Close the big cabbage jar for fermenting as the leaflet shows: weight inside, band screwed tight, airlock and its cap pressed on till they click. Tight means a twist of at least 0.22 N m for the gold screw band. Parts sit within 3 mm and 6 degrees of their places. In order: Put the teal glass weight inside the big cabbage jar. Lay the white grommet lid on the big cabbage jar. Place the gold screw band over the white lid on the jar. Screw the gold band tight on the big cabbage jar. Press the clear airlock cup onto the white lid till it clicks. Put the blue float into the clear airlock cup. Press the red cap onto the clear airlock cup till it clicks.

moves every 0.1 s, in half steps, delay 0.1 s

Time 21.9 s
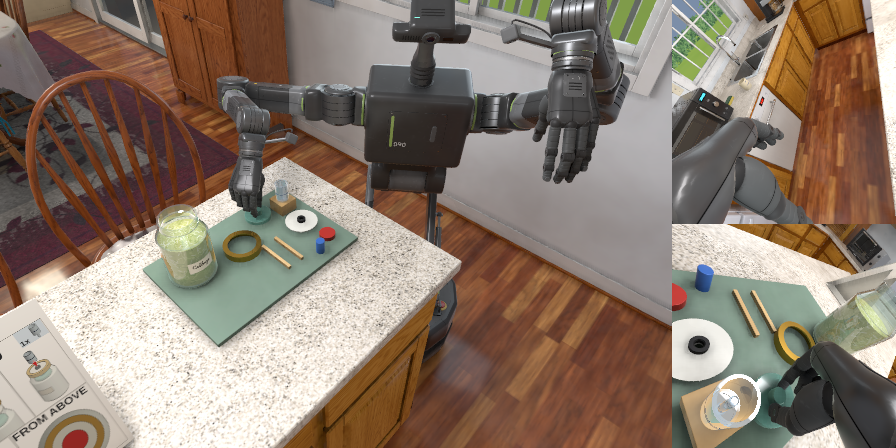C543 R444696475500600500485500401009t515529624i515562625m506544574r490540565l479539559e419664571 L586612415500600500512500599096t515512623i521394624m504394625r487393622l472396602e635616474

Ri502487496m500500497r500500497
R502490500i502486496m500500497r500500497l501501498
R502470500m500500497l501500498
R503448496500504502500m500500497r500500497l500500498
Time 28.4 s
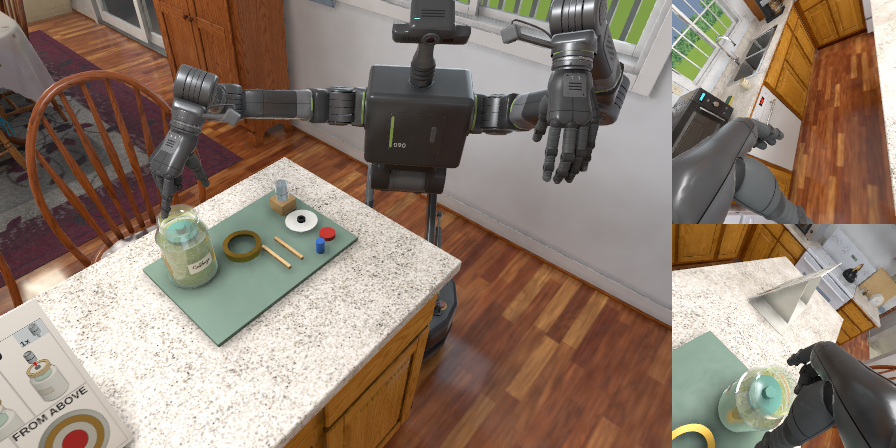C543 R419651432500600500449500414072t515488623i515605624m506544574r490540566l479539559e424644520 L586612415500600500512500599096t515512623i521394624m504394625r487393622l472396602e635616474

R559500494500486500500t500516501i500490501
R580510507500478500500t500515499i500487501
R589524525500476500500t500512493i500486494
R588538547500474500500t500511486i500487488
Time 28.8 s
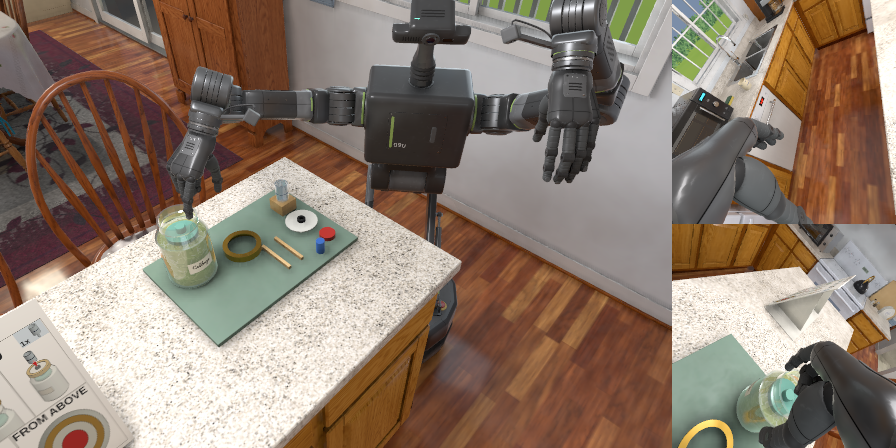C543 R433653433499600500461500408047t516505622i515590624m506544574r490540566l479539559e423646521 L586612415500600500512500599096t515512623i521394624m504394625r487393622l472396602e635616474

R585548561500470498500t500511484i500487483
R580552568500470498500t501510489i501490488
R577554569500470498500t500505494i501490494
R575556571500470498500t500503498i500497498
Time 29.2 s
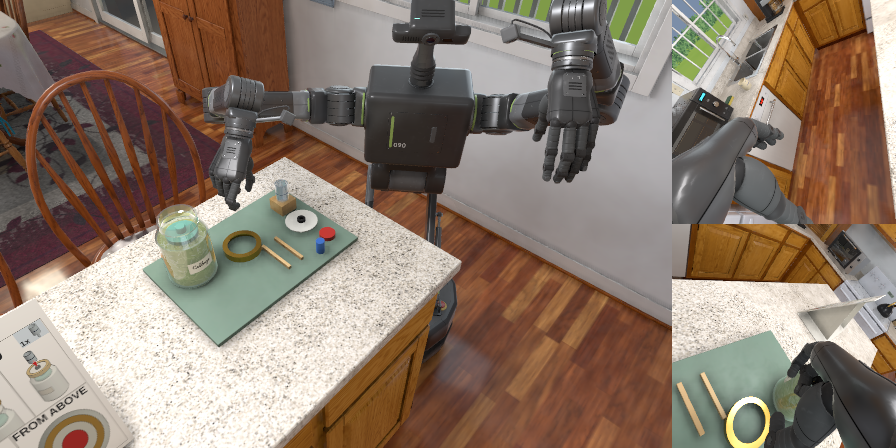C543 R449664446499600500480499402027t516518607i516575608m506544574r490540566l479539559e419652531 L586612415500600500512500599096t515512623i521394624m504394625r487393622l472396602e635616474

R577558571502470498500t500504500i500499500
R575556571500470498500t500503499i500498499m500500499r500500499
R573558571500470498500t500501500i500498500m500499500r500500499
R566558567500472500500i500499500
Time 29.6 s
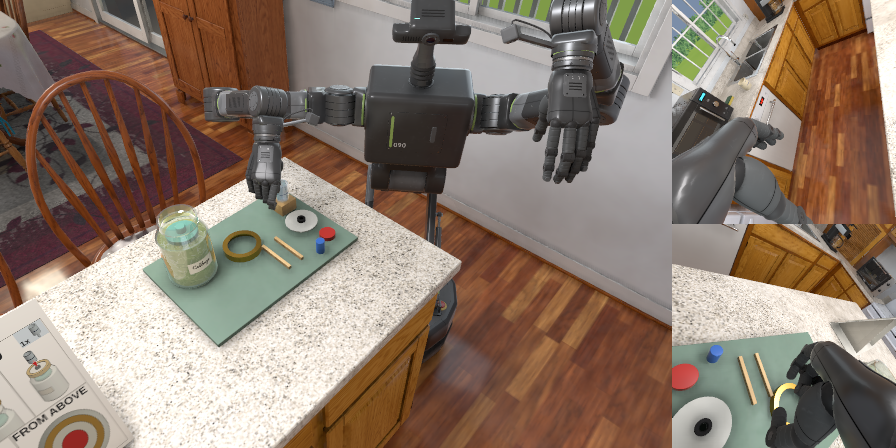C543 R464676460500600500501500400022t516521606i517572607m506544574r490540566l479539559e417657542 L586612415500600500512500599096t515512623i521394624m504394625r487393622l472396602e635616474

R561560560502474500500t500502499i500497499m500500499r500500499l500500499
R542560542502478498500t501501500i500500501m500501500r500500501l500500501
R524558523500482498500t501502500i501496500m500500499r500501500l500501500
R510536510500488498500i500501501m500500501r500500501l500500501
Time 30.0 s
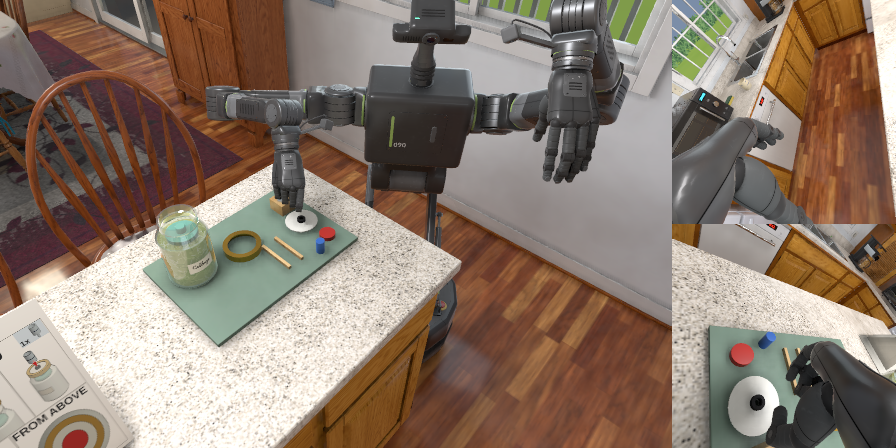C543 R473689469500600500517500401020t517522606i517571608m506544574r490540566l479539560e416660549 L586612415500600500512500599096t515512623i521394624m504394625r487393622l472396602e635616474

hold
hold
hold
R500514502
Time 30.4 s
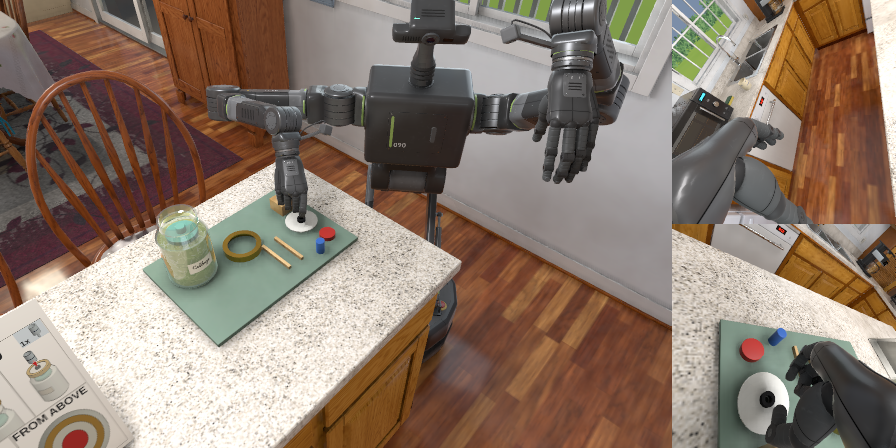C543 R473691470500600500520500402020t517523606i517571608m506544574r490540566l478539560e416660550 L586612415500600500512500599096t515512623i521394624m504394625r487393622l472396602e635616474

R500530502
R500540502
R502540502t500502500i500497500
R502534502498498502500t500505500i500495500
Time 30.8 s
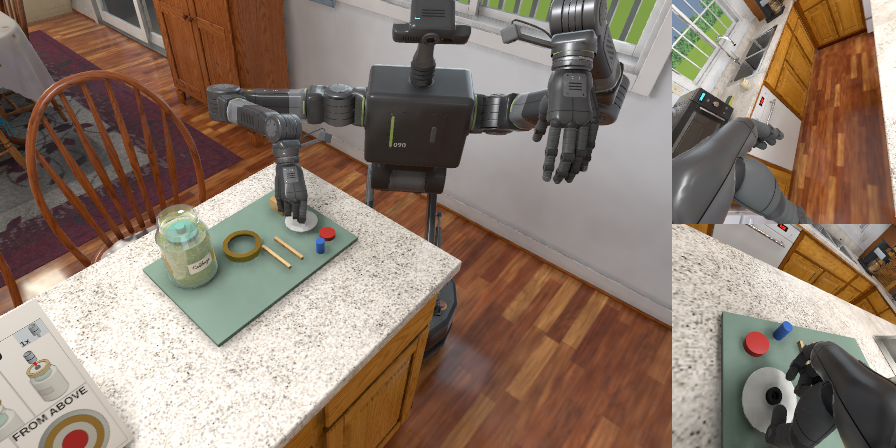C543 R473698470500600501520501402019t517523606i517571608m506544574r490540566l478539560e416661552 L586612415500600500512500599096t515512623i521394624m504394625r487393622l472396602e635616474

R502526502i500495500
R502512500500500500500i500495500
R502502500500502500500i501495500
Rt500501500i500495500
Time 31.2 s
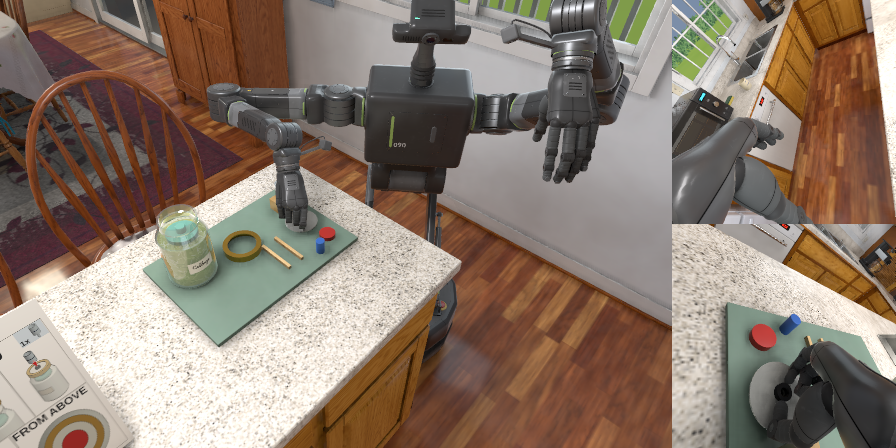C543 R473702469500600500520500402011t517528606i518564608m506544574r490540566l478539560e416661553 L586612415500600500512500599096t515512623i521394624m504394625r487393622l472396602e635616474

Rt501502500i501495500
Rt501503500i500501500
Rt500500499i500499500
Rt500502499i500497499m500500498r500500498l501500499
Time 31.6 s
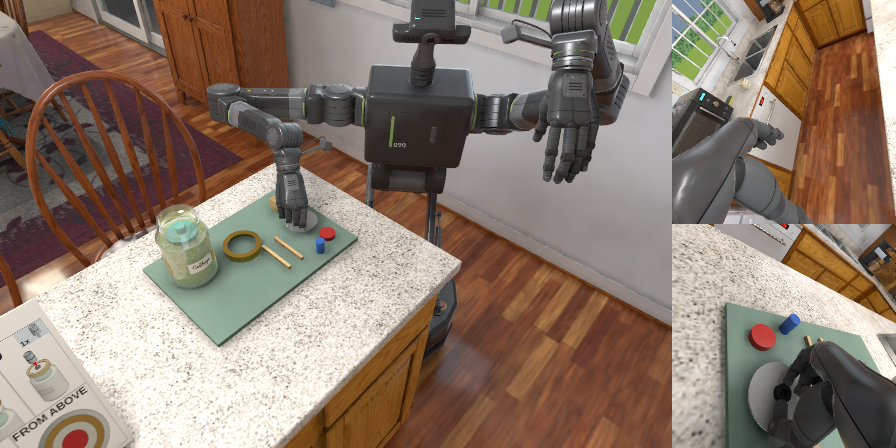C543 R473702470500600500520500402010t517529606i518562608m507544574r490540566l478539560e416661553 L586612415500600500512500599096t515512623i521394624m504394625r487393622l472396602e635616474

Rt500504498i501494497m500500497r500500497l501500497
Rt500505498i501494497m500500497
Rt500506498i501493497m500500497r500500497l501500497
R502494502500502500500t500502499i501496499m500500497r500500497l501501497
R502476502500504500500m500500497
R500454500500506500500t500501499m500500497r500501497l500501498
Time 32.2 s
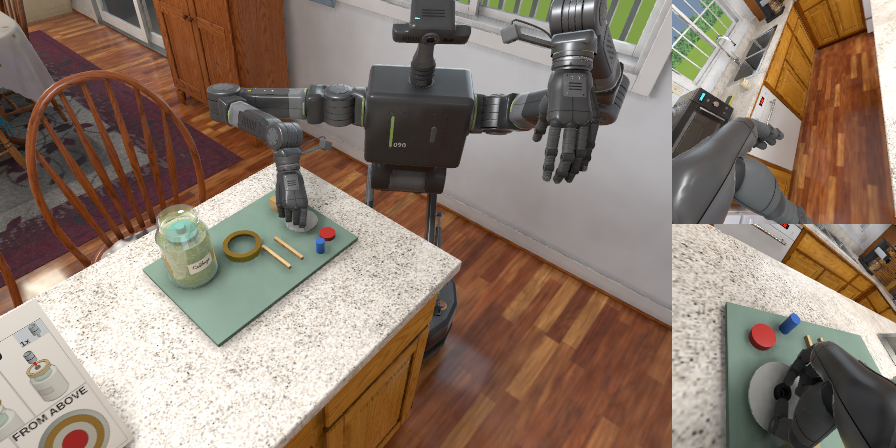C543 R472702470500600500519500402008t517530606i518562608m507544569r490540562l479539555e416661553 L586612415500600500512500599096t515512623i521394624m504394625r487393622l472396602e635616474

R486434489500512500500
R472424480500516500500
R456420468500520500500e499484475
R443418461500524502500e500482471
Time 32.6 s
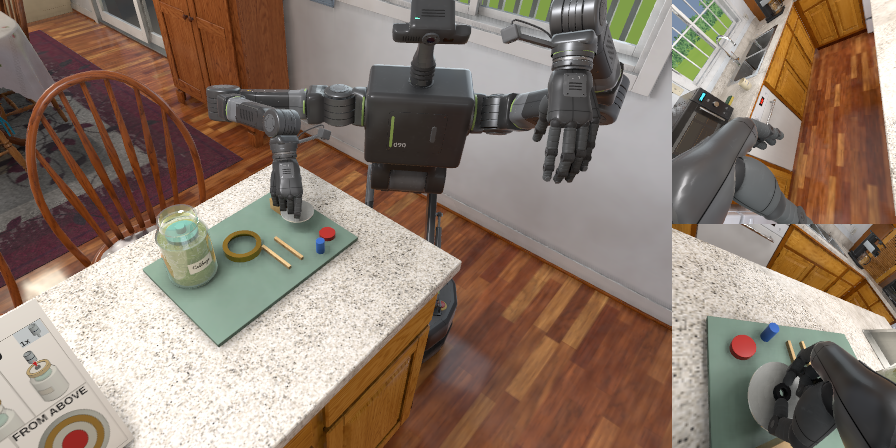C543 R468688467500600500510500400008t518530606i518562608m507544567r490541560l479540554e416659548 L586612415500600500512500599096t515512623i521394624m504394625r487393622l472396602e635616474

R437420458500524502500e503478466 Le502498502
R435422458500524500500
R434424455500524500500r500501500
R430426453500524502500t500502499
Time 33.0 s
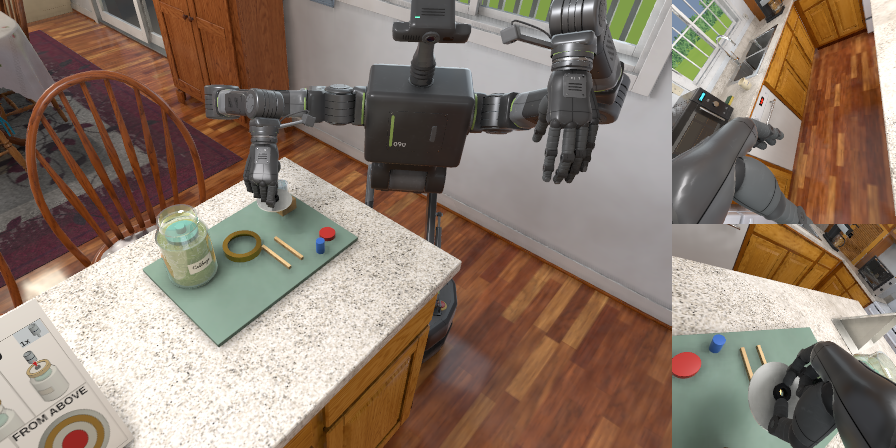C543 R455672458501600500492500400008t518530606i518562608m507544567r490541559l479540554e417655541 L586612415500600500512500599096t515512623i521394624m504394625r487393622l472396602e635616475

R428434452500524502500t500503499i501495498m500501499r500501499l500501499
R425438449500526502500i501494497m500501498r499501498
R421446449500524502500t500504498i501493497m500500497l500501498
R417454446500524502500m500500497r500501498
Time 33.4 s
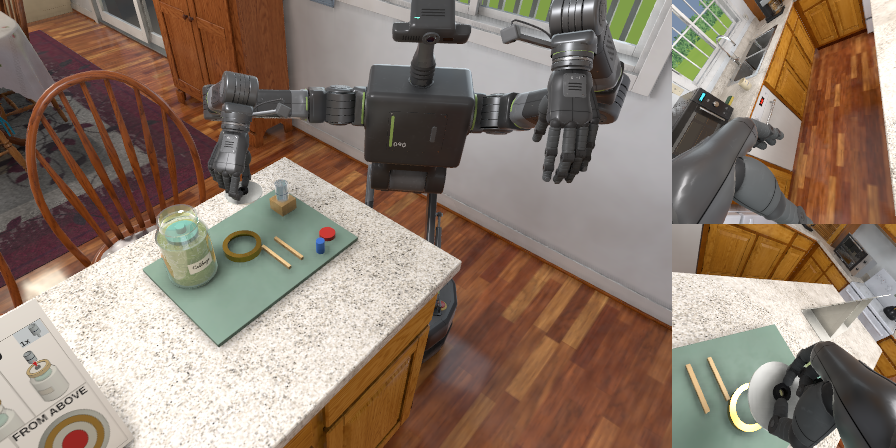C543 R439659447500600501475501403008t518530607i518562608m507545566r490542558l479541553e419651531 L586612415500600500512500599096t515512623i521394624m504394625r487393622l472396602e635616475

R414464443498524502500t500505497r500501498l500501498
R414472441498524502500m500501499
R417482446500524502500e521474457
R428492452499522504500
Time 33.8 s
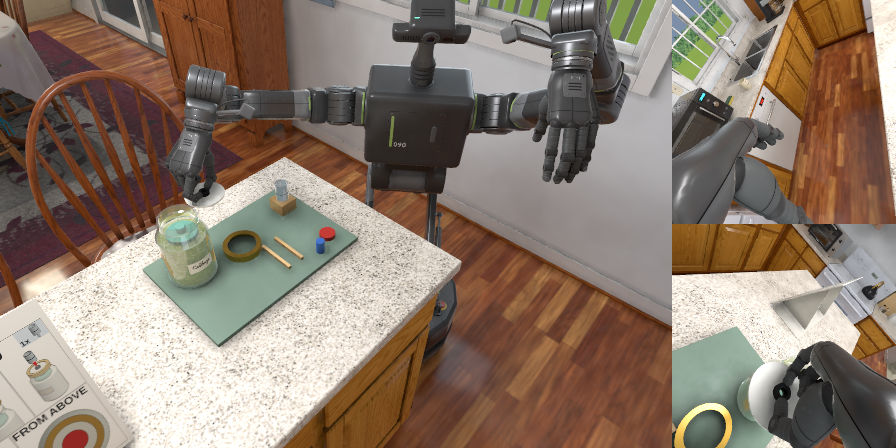C543 R421653435501600500460501409008t518531606i518562608m507545563r490543556l478542551e423646521 L586612415500600500512500599096t515512623i521394624m504394625r487393622l472396602e635616475

R450510467497518504500
R473524482497512504500
R491522496500508502500
R500508500
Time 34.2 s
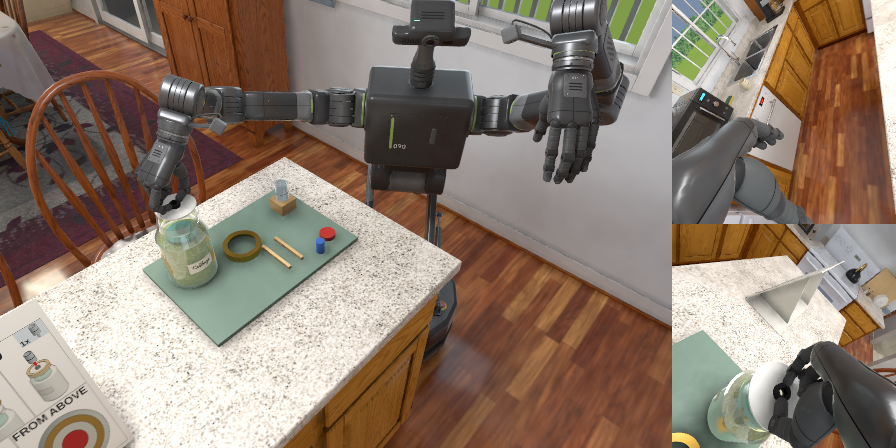C543 R412656429500600500449500414008t518531606i518562608m507545563r490543556l478542551e424646519 L586612415500600500512500599096t515512623i521394624m504394625r487393622l472396602e635616475

hold
hold
hold
R502502502498500502500
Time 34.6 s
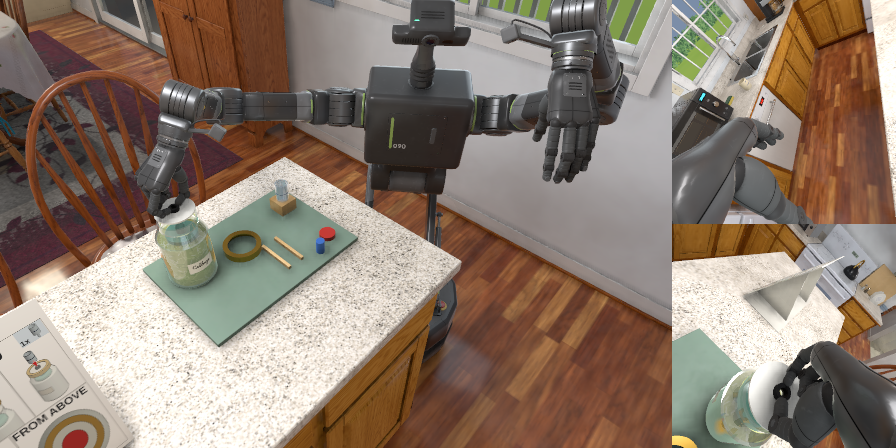C543 R412656429500600500449500414008t518531606i518562608m507545563r490543556l478542551e424646518 L586612415500600500512500599096t515512623i521394624m504394625r487393622l472396602e635616475

R502506502
R502510502
R502514500
R502516500
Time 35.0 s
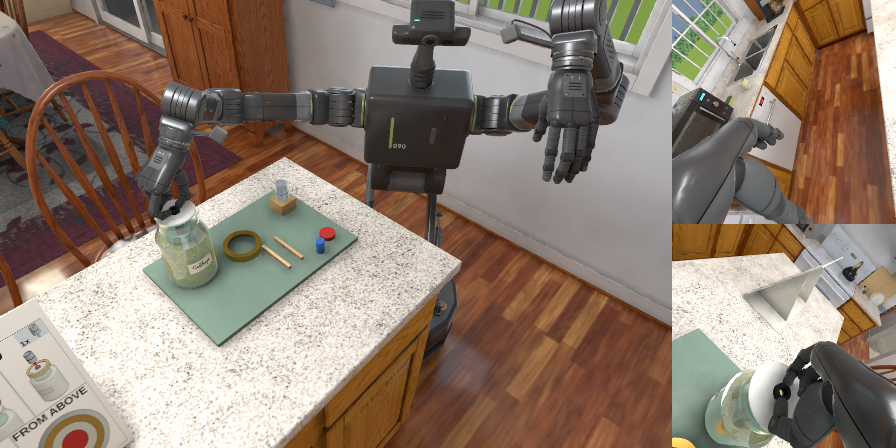C543 R412658428499600499448499414008t518531606i518562608m507545563r490543556l478542551e423647520 L586612415500600500512500599096t515512623i521394624m504394625r487393622l472396602e635616475

R502514502
hold
hold
hold
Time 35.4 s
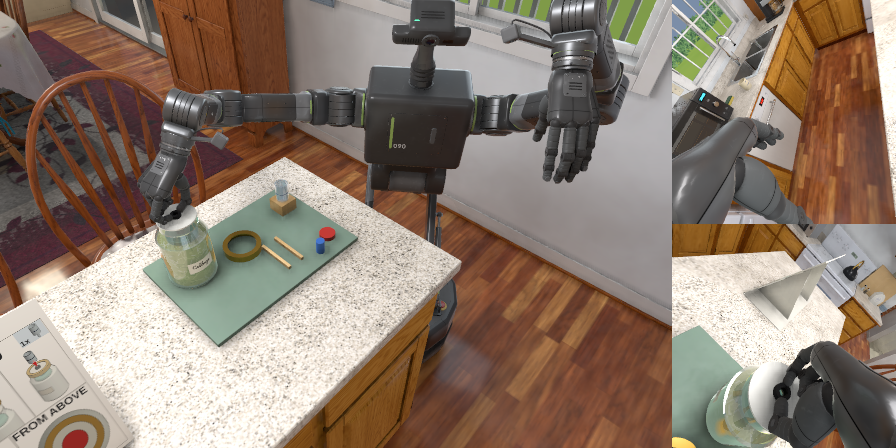C543 R412661429499600499449499414008t518531606i518562608m507545563r490543556l478542551e423648520 L586612415500600500512500599096t515512623i521394624m504394625r487393622l472396602e635616474

R502498500500498500500t500502499i501496498
Rt500500501i500499500
Rt500499500i500501500
R504494503t500498500i500502500
R504474503t500497499i500503500
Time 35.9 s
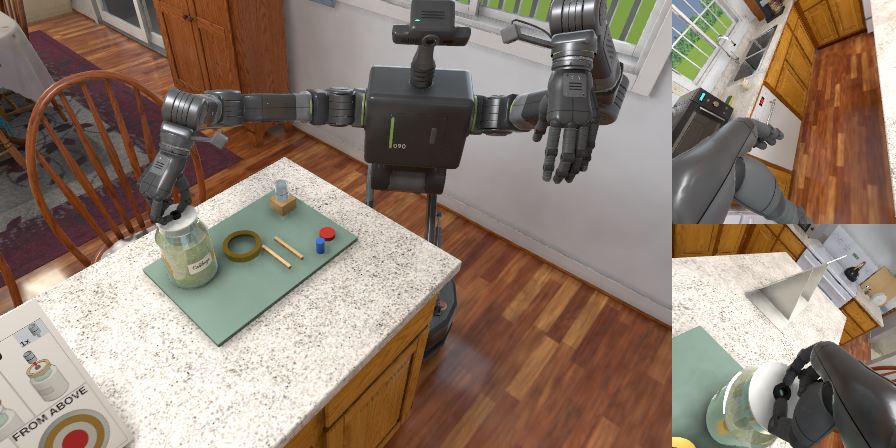C543 R412661428500600499449499414009t518530607i518563609m507545563r490543556l478542551e423648520 L586612415500600500512500599096t515512623i521394624m504394625r487393622l472396602e635616474

R511454504500498500500t500497500i500503500
R545454511500494500500t499497500i499504500m500499502r500499502l500499501
R579470521500490500500i499503499m500499505l501498503
R599488527500488500500t499494500i499507499m500500506r500498506l501498506
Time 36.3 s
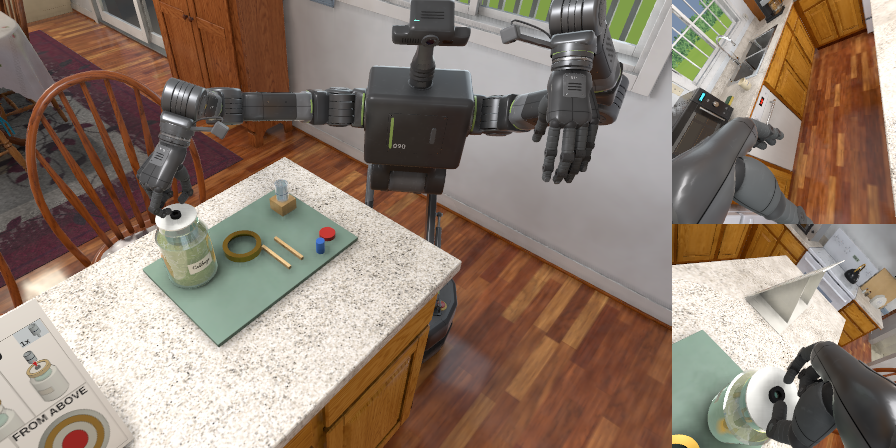C543 R417654430500600500452500412015t518526606i518567609m507545564r490542557l478542551e424645519 L586612415500600500512500599096t515512623i521394624m504394625r487393622l472396602e635616475

R602506532500488500500t498489502i498511500m500500506r500499504l500499504
R590532537502488500500t497485509i498515509m500500506
R571558543502488500500t498485514i498517517m500499505r500500502l500500502
R542580546500488498500t499482515i499517515
